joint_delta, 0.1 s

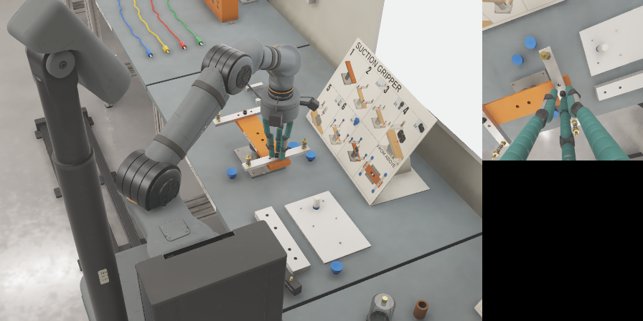R joints -4 65 56 65 -19 69 168, 442 -409 119, 0 0 -100, -93 -37 0, 22. Torso joints 849. Base. Camera -695 229 1273, 67 -31 -67, -42 -91 0

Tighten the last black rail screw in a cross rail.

R502497498499498504499501
